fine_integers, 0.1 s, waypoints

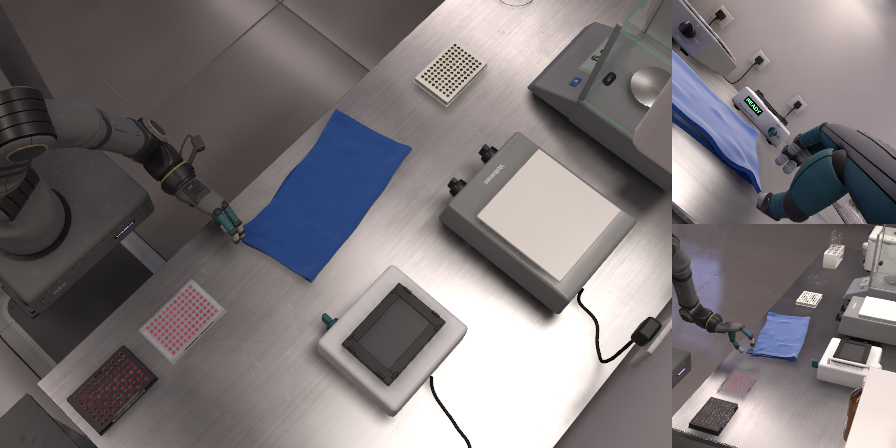R 354 228 932, 58 -3 -81, 81 -2 58, 33, tips 13 16 104, 17 62 105, 4 62 105. Camera 862 -77 2295, -26 30 -92, 74 67 1
35350,22784,93208,18870,18245,5772,3341,1259,1628,10443,1742,6230,10523,354,6228,10548

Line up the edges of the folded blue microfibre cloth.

35324,23496,92897,18833,19110,5504,3316,1261,1627,10481,1740,6313,10558,353,6225,10552
